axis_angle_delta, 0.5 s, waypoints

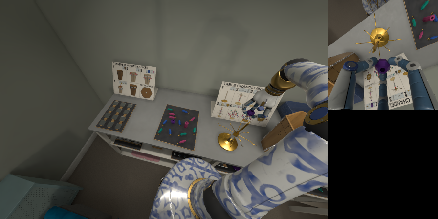R 491 -135 1139, 0 0 -100, 81 59 0, 30, tips 0 -23 146, 19 11 146, -20 11 146. Base. Head 20 52. Camera 10 176 1608, 58 21 -79, 34 -94 0

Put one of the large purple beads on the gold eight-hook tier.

position: -1.2 -2.5 0.1; rotation: -0.07 0.19 0.98 2.6; gripper: 1.5; thumb: 0.0 0.6 -0.2; index: -0.8 -0.3 -0.3; middle: 0.9 -0.5 -0.3
base: 0.0 0.0 0.0
head: -0.4 0.0
